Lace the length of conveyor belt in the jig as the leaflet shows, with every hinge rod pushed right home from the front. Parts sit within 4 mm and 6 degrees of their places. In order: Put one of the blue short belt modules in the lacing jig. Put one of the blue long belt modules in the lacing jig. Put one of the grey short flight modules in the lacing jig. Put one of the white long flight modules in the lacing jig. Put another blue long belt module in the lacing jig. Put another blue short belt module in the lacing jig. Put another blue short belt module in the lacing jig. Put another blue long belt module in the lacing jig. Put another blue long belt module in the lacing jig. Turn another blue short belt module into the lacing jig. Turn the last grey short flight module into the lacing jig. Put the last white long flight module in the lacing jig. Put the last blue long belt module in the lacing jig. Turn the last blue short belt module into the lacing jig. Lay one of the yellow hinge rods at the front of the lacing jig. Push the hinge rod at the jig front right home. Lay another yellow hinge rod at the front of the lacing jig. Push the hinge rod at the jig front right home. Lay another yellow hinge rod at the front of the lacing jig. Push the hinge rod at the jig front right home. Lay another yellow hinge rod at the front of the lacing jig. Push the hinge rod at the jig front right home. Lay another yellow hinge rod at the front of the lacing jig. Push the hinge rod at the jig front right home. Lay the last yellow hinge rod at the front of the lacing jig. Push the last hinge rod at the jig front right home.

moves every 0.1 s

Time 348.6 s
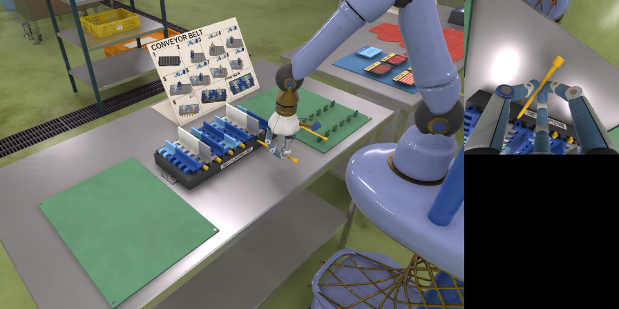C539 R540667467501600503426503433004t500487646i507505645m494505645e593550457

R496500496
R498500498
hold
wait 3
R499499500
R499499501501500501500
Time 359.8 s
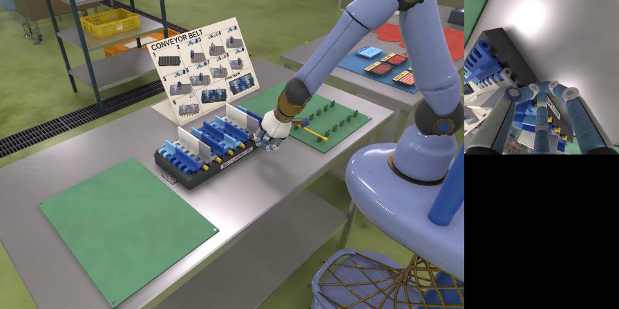C539 R527667480471590533466522409000t500495647i505504647m495504647e591550451

R496499504
R497499504
R497500504
R496500504
R496500504
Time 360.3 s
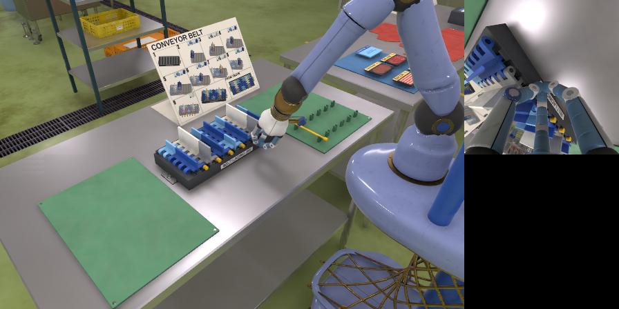C539 R525667482471590533465522409000t500495647i505504647m495504647e590551452

R496499504
R496499504
R497500504
R497500504
R496499504
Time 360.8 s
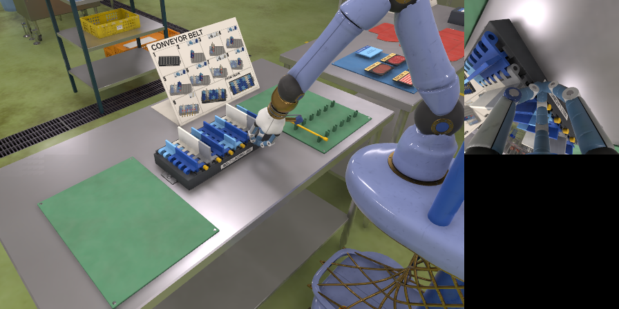C539 R523667484471590533466522409000t500495647i505504647m495504647e589552454

R497499503
Rt500521487i475485480m525484480
R498500502t500522485i473483477m527483477
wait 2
R504499496
R510498489
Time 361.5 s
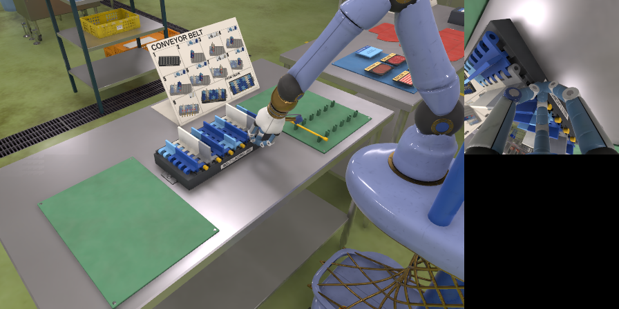C539 R524667483471590533465522409000t500496647i505504647m495504647e589551454

R519496484498502499500
R526494485497504498500
R530494495494508496500
R532494504491512495500i473484477
R532494514490513494500t500516490i479487484m521487484
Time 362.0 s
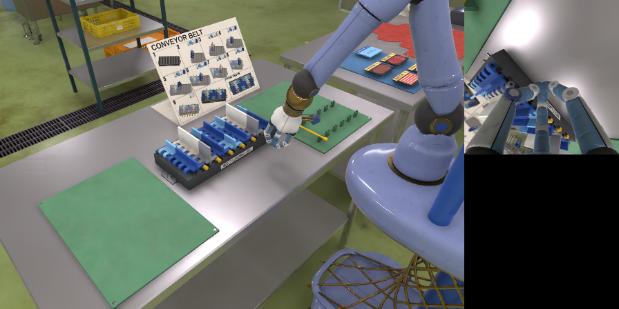C539 R538664479479594528456516412000t500496647i505504647m495504647e599547453

R531494519489513494500t500505496i491494494m509494494
R530495522489513494500t500492499i505502499m495502499
R530495522489513494500t500498500i501500500m498500500
R530496522489514494500t500494500i505503500m495503500
R530498522490513494500t500497500
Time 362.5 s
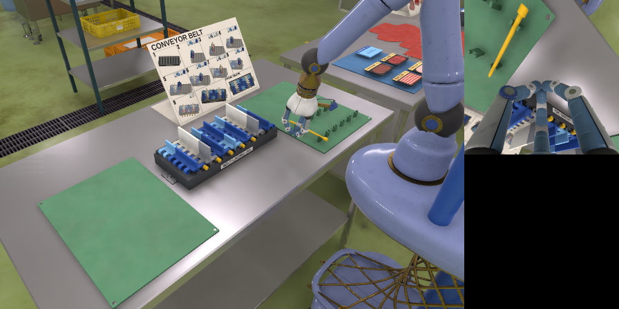C539 R555662490494599512436506423004t500490647i508505646m491505647e608545460

R529502523491512494500t500491500i508505500m492504500
R526506522492510495500m493504500
R522508520495506497500
R518508516t500498500
R513506511
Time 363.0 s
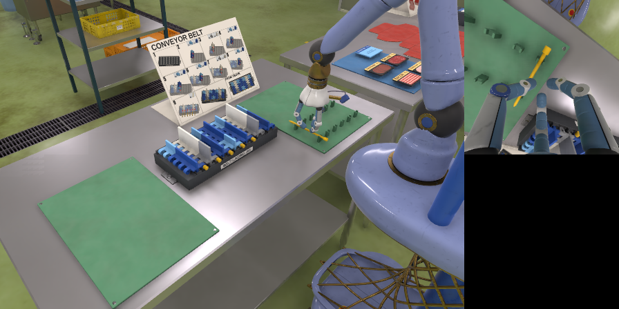C539 R569665500501600501426502433022t500481647i516509646m483510646e610546467

R508504508
R504502504
hold
hold
hold
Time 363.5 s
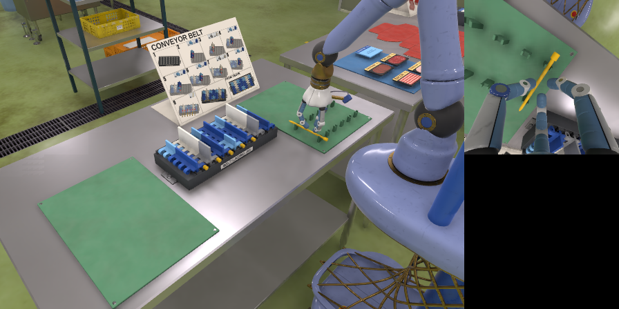C539 R571666502502600501426502433022t500481647i516509646m483510647e610547468

R500504500
R500509500
R500511500
R500510500
R500508500
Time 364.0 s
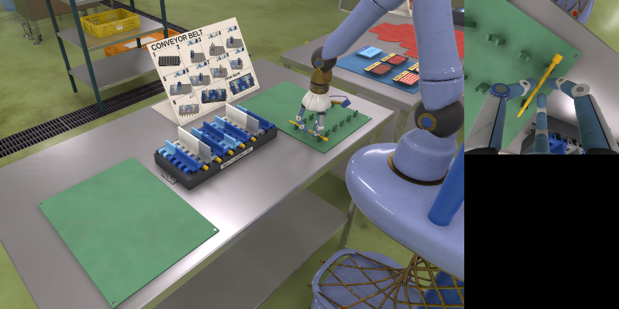C539 R571671503502600501426502433022t500481647i516510646m483510647e608548471

R500506499
hold
hold
hold
R499500500
R499501500t500503500i498499500m502499500
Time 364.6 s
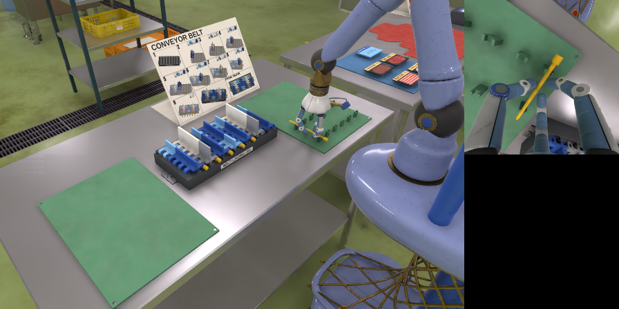C539 R571672502502600501426502433022t500481647i516509646m483510647e607549472

Rt500505500i496498500m504498500
Rt500505500i496498500m504498500
Rt500505500i496497500m504497500
Rt500499500i496497500m504497500
Rt500499500i496497500m504497500
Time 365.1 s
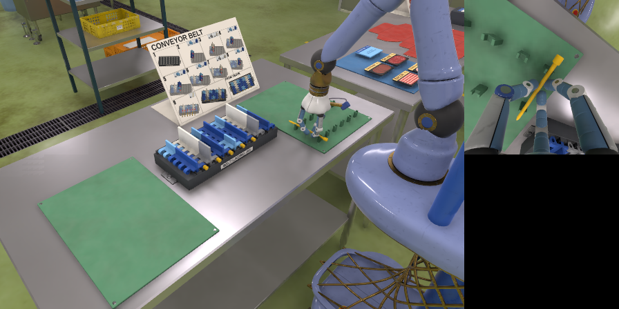C539 R571672502502600502426502433011t500485647i511506647m488506647e607549472

Ri495497500m505498500
Ri495497500m505497500
Ri495497500m505497500
Rt500502499i498499499m502499499
Rt500506497i495497496m505497496
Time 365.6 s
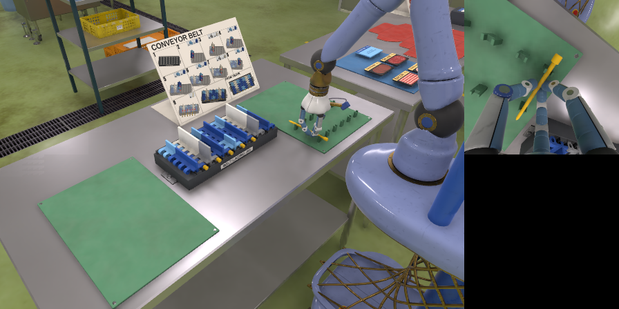C539 R571672502502600502426502433006t500484647i507504647m493504647e607549472

Rt500509496i492495494m508495494
hold
Rt500507497
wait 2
R501495500
R501490500
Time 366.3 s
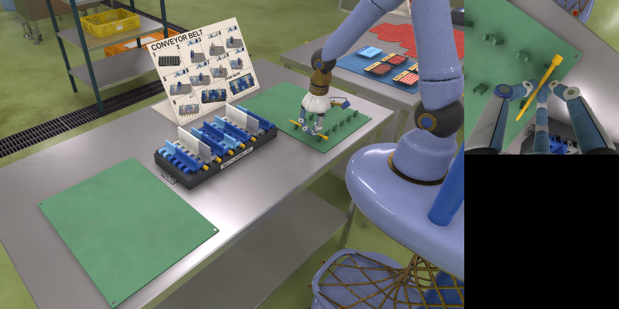C539 R571671502502600502426502433004t500485646i506504646m494504646e607548471

R500486499
R498485496
R495489488
R492494479
R488498473
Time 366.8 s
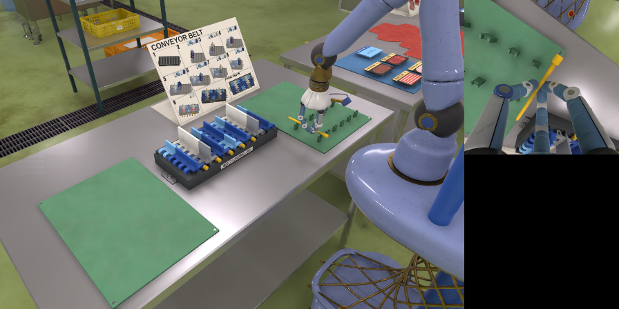C539 R568665496502600502426502433004t500485646i506504646m494504646e610546466

R484500471500501500500
R478501473
R475502475i493494495m506495496
R475503478
R478503480
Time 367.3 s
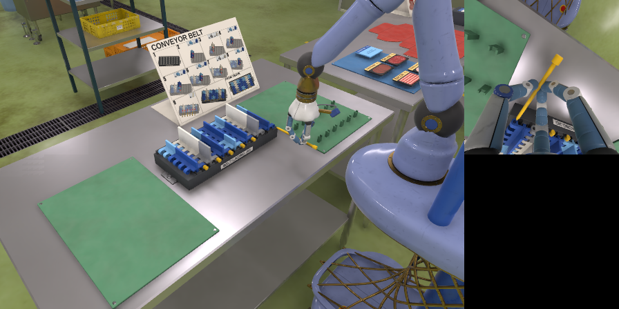C539 R556666482502600502425503433004t500485646i506504646m494504646e604547463

R481502483
R484502486
R487501489
R489501491
R493501494
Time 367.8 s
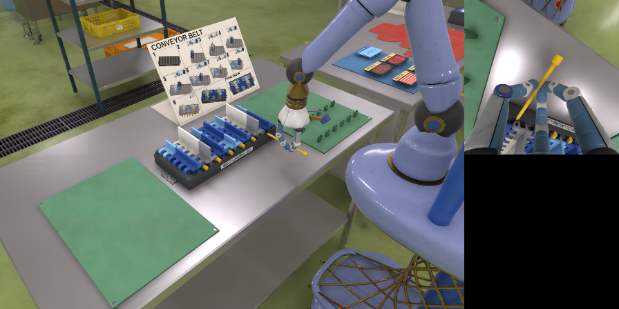C539 R548667475502600502425503433004t500485646i506504646m494504646e598549462

R496501497
R498500499
hold
hold
R500500500
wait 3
R499499501501500501500
